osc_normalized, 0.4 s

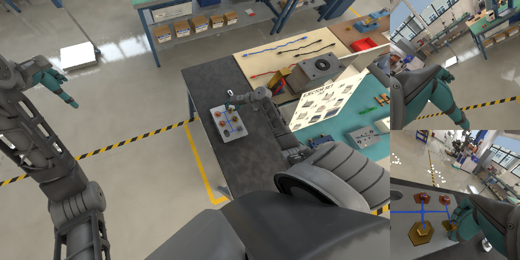R 389 -465 52, 2 6 -100, 80 60 5, 29, tips 15 25 124, 24 69 125, 6 69 125, -10 41 65. L 642 154 478, 0 0 -100, -100 0 0, 96, tips 15 12 123, 21 -106 124, 4 -106 125, -13 -107 122. Base. Camera 202 -31 835, 25 -18 -95, -59 -81 0

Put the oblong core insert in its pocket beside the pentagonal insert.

[-0.004, 0.003, 0.101, 0.000, 0.000, 0.000, 0.39, 0.000, 0.000, 0.000, 0.000, 0.000, 0.000, 0.000, 0.000, 0.000, 0.000, 0.000, 0.000, 0.000, 0.000, 0.000, 0.000, 0.000, 0.000, -1.00, 0.000, 0.000, 0.000, 0.000, 0.000, 0.000, 0.000, 0.000, 0.000, 0.000, 0.000, 0.000, 0.000, 0.000, 0.000]
